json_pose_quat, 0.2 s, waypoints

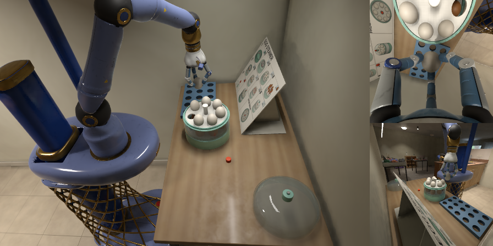R 370 317 227, 1 1 -100, -99 13 -1, 37, tips 0 -26 146, 23 13 147, -23 13 146. Base. Camera 518 -543 780, -20 72 -67, 98 15 -13
{"arm": {"position": [0.370, 0.317, 0.227], "rotation": [0.007, -0.661, 0.751, -0.001], "gripper": 0.037, "thumb": [0.000, -0.026, 0.146], "index": [0.023, 0.013, 0.147], "middle": [-0.023, 0.013, 0.146]}, "base": [0.000, 0.000, 0.000]}

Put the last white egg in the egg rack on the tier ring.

{"arm": {"position": [0.360, 0.268, 0.229], "rotation": [0.001, -0.673, 0.739, 0.001], "gripper": 0.022, "thumb": [0.000, -0.021, 0.144], "index": [0.014, 0.008, 0.143], "middle": [-0.015, 0.009, 0.143]}}
